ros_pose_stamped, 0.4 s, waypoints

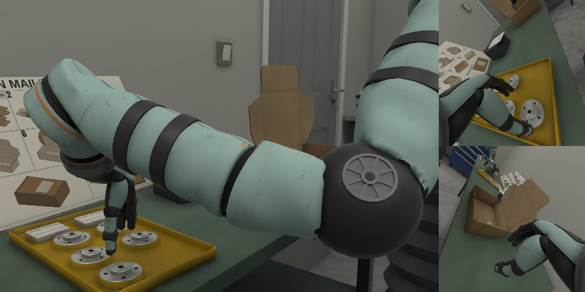R 437 -398 167, 9 19 -98, 45 87 21, 44, tips 13 11 105, 18 68 105, 4 67 105. L 347 493 67, 0 0 -100, -69 72 0, 67, tips 13 0 104, 18 -79 105, 4 -79 105. Base. Camera -114 760 276, 70 -69 -18, -70 -71 0
right_pose: {position: {x: 0.4374, y: -0.3978, z: 0.1671}, orientation: {x: 0.234, y: 0.967, z: 0.102, w: 0.024}}
right_gripper: {position: 0.0442}
right_thumb: {thumb_x: 0.0127, thumb_y: 0.0106, thumb_z: 0.1048}
right_index: {index_x: 0.0178, index_y: 0.0675, index_z: 0.1051}
right_middle: {middle_x: 0.0036, middle_y: 0.0673, middle_z: 0.1051}
left_pose: {position: {x: 0.3470, y: 0.4930, z: 0.0670}, orientation: {x: 0.373, y: -0.928, z: 0.000, w: 0.002}}
left_gripper: {position: 0.0671}
left_thumb: {thumb_x: 0.0127, thumb_y: 0.0004, thumb_z: 0.1045}
left_index: {index_x: 0.0180, index_y: -0.0795, index_z: 0.1055}
left_middle: {middle_x: 0.0036, middle_y: -0.0792, middle_z: 0.1051}
base: {forward: 0.0000, left: 0.0000, turn_left: 0.000}

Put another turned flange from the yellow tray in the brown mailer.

right_pose: {position: {x: 0.4377, y: -0.3979, z: 0.1669}, orientation: {x: 0.234, y: 0.967, z: 0.102, w: 0.024}}
right_gripper: {position: 0.0439}
right_thumb: {thumb_x: 0.0127, thumb_y: 0.0107, thumb_z: 0.1048}
right_index: {index_x: 0.0185, index_y: 0.0676, index_z: 0.1049}
right_middle: {middle_x: 0.0036, middle_y: 0.0670, middle_z: 0.1050}
left_pose: {position: {x: 0.3445, y: 0.4919, z: 0.0158}, orientation: {x: 0.373, y: -0.928, z: 0.000, w: 0.002}}
left_gripper: {position: 0.0673}
left_thumb: {thumb_x: 0.0128, thumb_y: 0.0011, thumb_z: 0.1044}
left_index: {index_x: 0.0181, index_y: -0.0793, index_z: 0.1055}
left_middle: {middle_x: 0.0035, middle_y: -0.0795, middle_z: 0.1048}
